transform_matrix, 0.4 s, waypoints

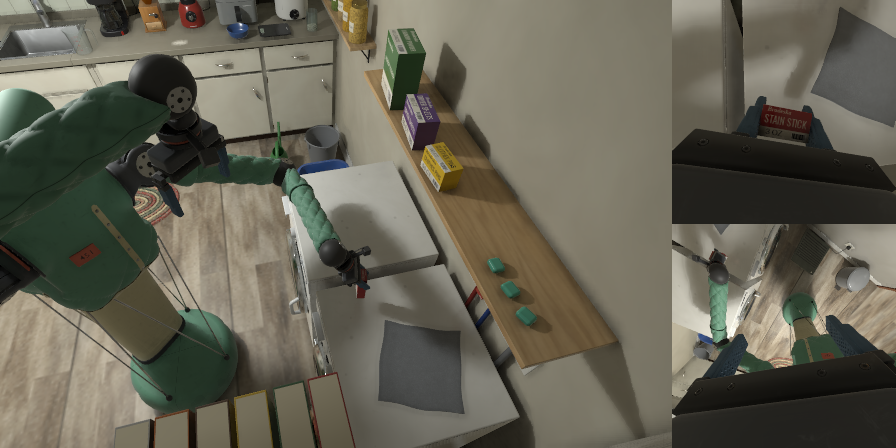R 560 109 817, 0 0 -100, -3 -100 0, 110. L 783 455 161, 49 30 -82, 53 -85 1, 49. Camera 1009 -177 1330, -30 53 -79, 86 51 2
right matrix: 1.000 -0.028 -0.005 0.560 -0.028 -1.000 -0.004 0.109 -0.005 0.004 -1.000 0.817; gripper: 0.110
left matrix: 0.693 0.530 0.488 0.783 0.437 -0.848 0.300 0.455 0.573 0.006 -0.820 0.161; gripper: 0.049

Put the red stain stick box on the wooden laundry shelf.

right matrix: 0.975 -0.221 0.002 0.724 -0.221 -0.975 -0.003 0.133 0.002 0.002 -1.000 0.815
left matrix: 0.665 0.586 0.464 0.793 0.480 -0.810 0.335 0.441 0.572 0.000 -0.820 0.327; gripper: 0.039
